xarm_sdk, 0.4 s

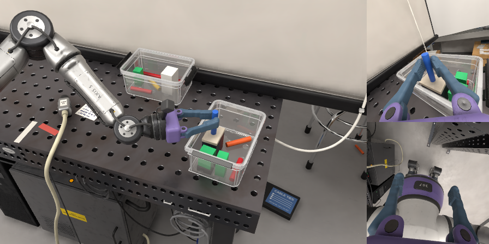R 308 10 1080, 0 0 -100, 0 -100 0, 100. L 584 589 982, 87 50 0, 50 -87 0, 13. Camera 715 -10 1540, -24 69 -68, 95 33 0
right.set_servo_cartesian([308.1, 9.5, 1079.8, -179.9, 0.0, 0.0])
right.set_gripper_position(850)
left.set_servo_cartesian([584.3, 589.3, 981.9, 124.0, -89.8, 86.1])
left.set_gripper_position(112)

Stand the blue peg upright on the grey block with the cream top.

right.set_servo_cartesian([307.9, 9.3, 1079.6, -179.9, 0.0, 0.0])
left.set_gripper_position(428)
